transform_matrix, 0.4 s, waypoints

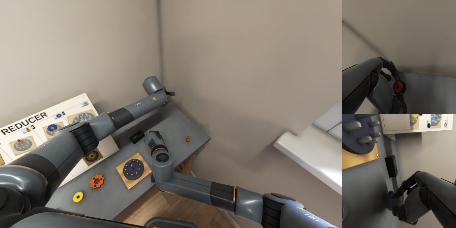R 478 119 42, 67 -22 -71, 48 86 18, 3, tips 16 32 122, 25 60 124, 6 45 63, -14 42 57. L 723 150 54, 0 0 -100, -100 -5 0, 13, tips 17 -25 108, 26 -65 108, 6 -45 63, -14 -43 57. Base. Camera 126 11 671, 63 9 -77, 14 -99 0
right matrix: -0.570 0.479 0.668 0.478 0.464 0.858 -0.220 0.119 -0.678 0.184 -0.711 0.042; gripper: 0.003; thumb: 0.016 0.032 0.122; index: 0.025 0.060 0.124; middle: 0.006 0.045 0.063; ring: -0.014 0.042 0.057
left matrix: 0.052 -0.999 0.003 0.723 -0.999 -0.052 0.001 0.150 -0.001 -0.003 -1.000 0.054; gripper: 0.013; thumb: 0.017 -0.025 0.108; index: 0.026 -0.065 0.108; middle: 0.006 -0.045 0.063; ring: -0.014 -0.043 0.057
base: 0.000 0.000 0.000

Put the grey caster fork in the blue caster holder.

right matrix: -0.643 0.502 0.579 0.480 0.519 0.841 -0.153 0.118 -0.563 0.202 -0.801 0.035; gripper: 0.000; thumb: 0.023 0.057 0.112; index: 0.023 0.036 0.112; middle: 0.006 0.044 0.064; ring: -0.013 0.042 0.057
left gripper: 0.000; thumb: 0.019 -0.034 0.106; index: 0.025 -0.056 0.103; ring: -0.013 -0.043 0.057
